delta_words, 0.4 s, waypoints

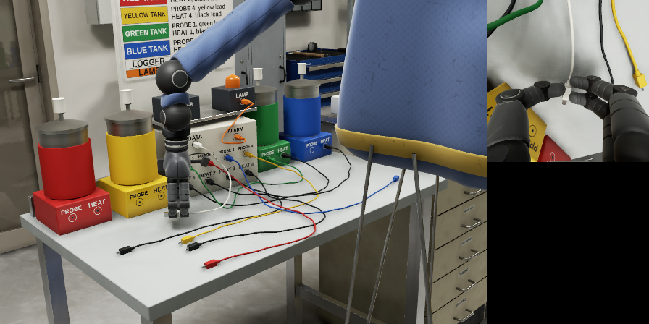R -190 551 1397, -4 100 1, 14 2 -99, 5, tips 0 -16 159, 15 12 160, -15 13 160. Base. Camera 575, -1 28 96, 100 3 0

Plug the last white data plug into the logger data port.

R left 43 up 5 near 55 tipnear 5 ccw 27 tipright 2 close 5t500507497i500494497m500495497 B500500500
